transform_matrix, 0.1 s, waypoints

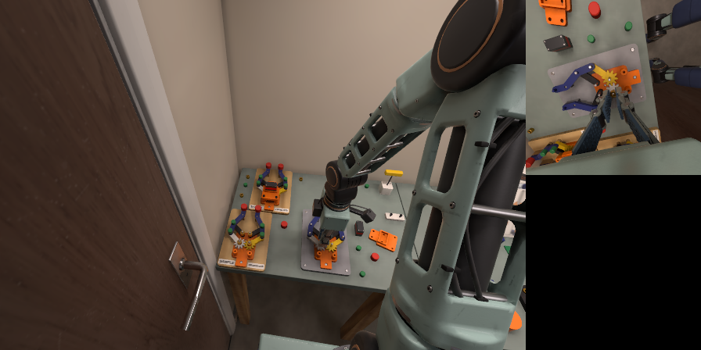R 396 23 865, 0 0 -100, -100 0 0, 12. Base. Camera -1 146 1537, 68 10 -73, 14 -99 0
matrix: -0.001 -1.000 0.002 0.396 -1.000 0.001 0.000 0.023 0.000 -0.002 -1.000 0.865; gripper: 0.012
base: 0.000 0.000 0.000

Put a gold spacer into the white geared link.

matrix: -0.015 -1.000 0.003 0.396 -1.000 0.015 0.000 0.023 0.000 -0.003 -1.000 0.859; gripper: 0.008
